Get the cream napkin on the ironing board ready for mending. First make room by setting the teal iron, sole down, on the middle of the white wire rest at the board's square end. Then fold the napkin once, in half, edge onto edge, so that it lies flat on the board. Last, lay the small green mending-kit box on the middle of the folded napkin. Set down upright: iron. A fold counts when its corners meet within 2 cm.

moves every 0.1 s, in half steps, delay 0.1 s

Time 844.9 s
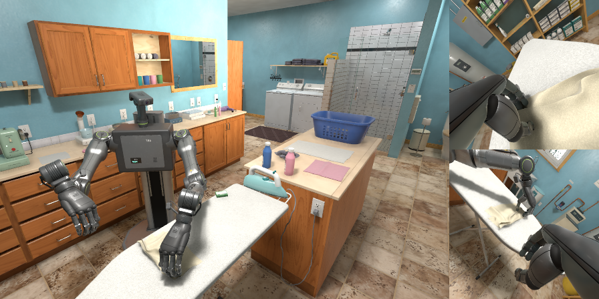C521 R365652435498600495590500456028t518533648i525578649m504578649r485579645l467581630e312649505 L450678412505600495544503590037t517472648i525417649m505417649r485416644l467414630e459650517

L499510504t501499500i500500501
hold
hold
hold
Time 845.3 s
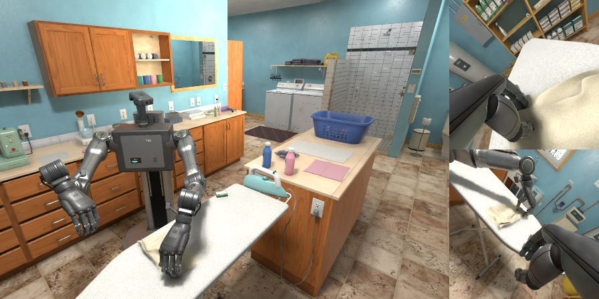C521 R365652435498600495590500456028t518533648i525578649m504578649r485579645l467581630e312649505 L450678412505600495544502590037t517472648i525417649m505417649r485416644l467414630e459650517

hold
L500510503500500500500t502499500
Li501499500
hold
L499510504500500500500
Li500499500m500501500
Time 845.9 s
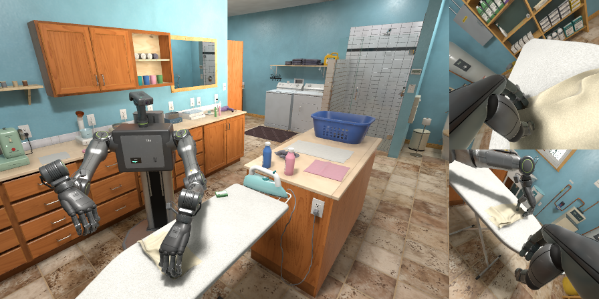C521 R365652435498600495590500456028t518533648i525578649m504578649r485579645l467581630e312649505 L450678412504600495544503590037t518472648i526417649m505416649r485416644l467414630e459650517

hold
hold
Lt501501501i500498500m500498500r500498500l500498500
L499510504t501505501i500493500m500494500r500495500l500495500
L500510506t501510501i500489500m500490500r500492500l500492500
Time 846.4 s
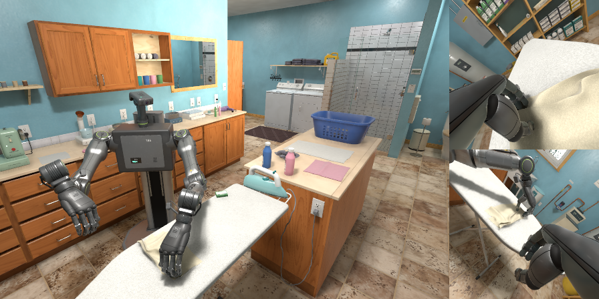C521 R364652435498600495590500456028t518533648i525578649m504578649r485579645l467581630e312649505 L450678413505600495544503590039t518472648i525414649m505415649r485414644l467411630e459650517

L501510507t501516500i499486499m500489500r500490500l500492500
Lt502522500i499488500m500490500r500489500l500490500
L504510510500500500500t502527499i500491500m500490500r500489500l500489500
L504510510t502528498i500493500m500490500r500489500l500490500
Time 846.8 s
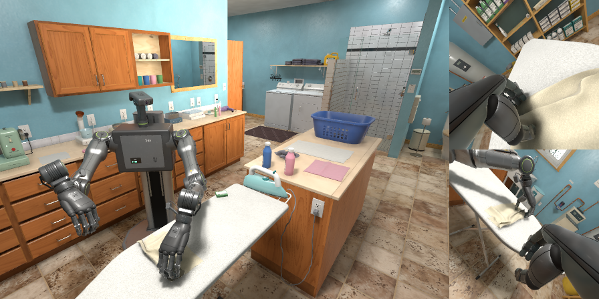C521 R364652435498600495590500456028t518533648i525578649m504578649r485579645l467581630e312649505 L450678413505600495544503590064t518483648i525400649m505403649r485403645l467401630e459651518

L504510510t501527497i500492500m500489500r500489500l500491499
L503508508t501523497i500490500m500489500r500489500l500492497
R499498501 L503506508t501518497i500489500m500488500r500489500l500492497
L501508507t499503500i500489500m500489500r500493500l499493497
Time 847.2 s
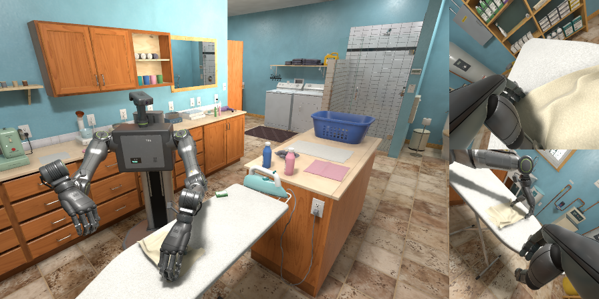C521 R365652435498600495590500456028t518533648i525578649m504578649r485579645l467581630e312649505 L451679414505600495544503590106t520514645i525391649m505391649r485388645l468390629e460652518

L500508506t499496501i500492499m500490500r500497500
L501508507501500499500t498492502i500499500m500491500
Lt498491502i500502500
L501508504t498490502i500503500
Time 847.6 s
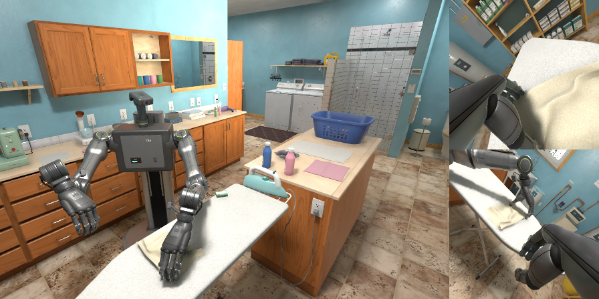C521 R364652435498600495590500456028t518533648i525578649m504578649r485579645l467581630e312649505 L451679415505600495544502590114t519514646i525382649m505383649r485383645l467386627e461653519

R500500500 L501510504t499489503i500502501m500500501r500503500l500499500
Lt500487503i500504501m500504500r500506500l500502501
L501510507
L501510507t500486502i500505500m500504500
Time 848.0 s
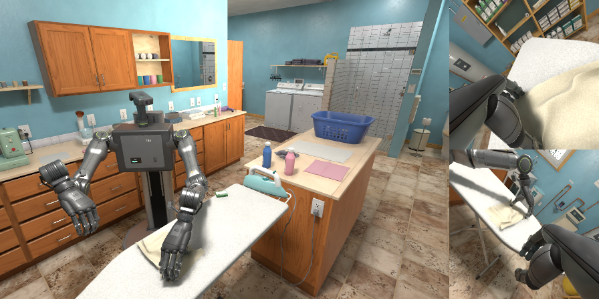C521 R364652435498600495590500456028t518533648i525578649m504578649r485579645l467581630e312649505 L451679415505600495544502590107t518509647i525384650m505384649r485388645l467387627e461653519

L501510507t500487502i500504501
L501510507t500489502
Lt500492501i500501500
L503510506t501494501i500501500
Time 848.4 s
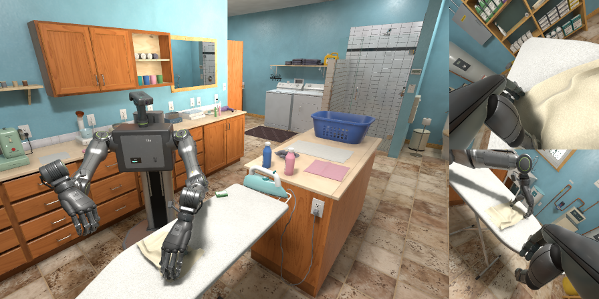C521 R365652435498600495590500456028t518533648i525578649m504578649r485579645l467581630e312649505 L452678416506600495544502590101t517505648i525386650m505386649r485389645l467388628e461654519

Lt501495501
L501510504t501496501r500501500
Lt500497500i501500500
Lt500498500
hold
Ll500501500
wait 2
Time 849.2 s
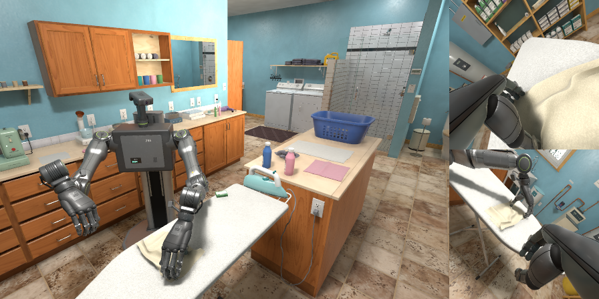C521 R365652435498600495590500456028t518533648i525578649m504578649r485579645l467581630e312649505 L452678416506600495544502590101t517504648i525385649m505386649r485390645l468389628e462654519

Lt501498500
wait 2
Li500501500r500501500
hold
L500498503500500500500
Lt500499501i500499500m500499500r500497500l499498500
L500492503t500501501i500498500m500498500r500493500l499495498
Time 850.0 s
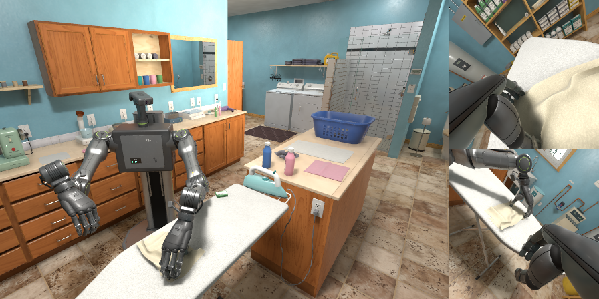C521 R365652435498600495590500456028t518533648i525578649m504578649r485579645l467581630e312649505 L452678416506600496544502590101t517504647i525385649m505385649r485391645l468389628e462654519

L501480504i500498500r500492500l500494498
L501466504499500501500m500498500
L500454503l500498499
L497452503
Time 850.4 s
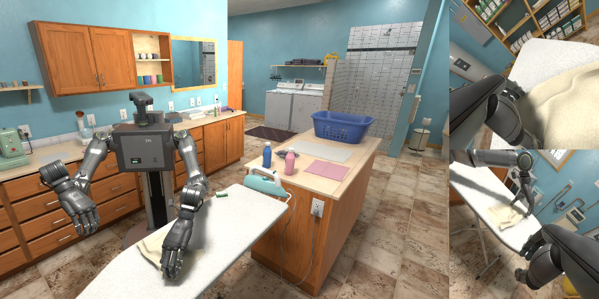C521 R365652435498600495590500456028t518533648i525578649m504578649r485579645l467581630e312649505 L452675416505600495544502590105t517506648i525383649m505383649r485383645l468384626e462652519

L497460503
L497472503
hold
hold
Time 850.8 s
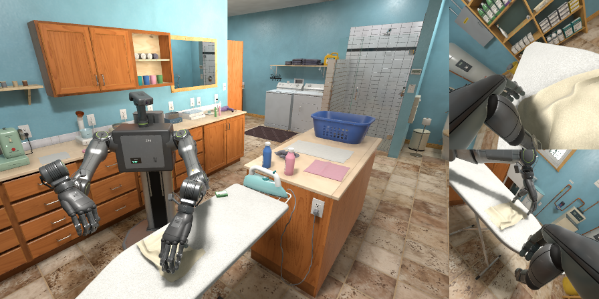C521 R365652435498600495590500456028t518533648i525578649m504578649r485579645l467581630e312649505 L452670416505600495544502590105t517506648i525383649m505383649r485382645l467384626e462650518

hold
L494496506i500501500m500501500r500501500l500502501
L487496510500502500500t501497500i500504500m500505500r500505500l500505502
L478496517500504500500t501493500i500508500m500508500r500508500l500507503
L469496523501506501500t500491500i500510500m500510500r500510500l500509503
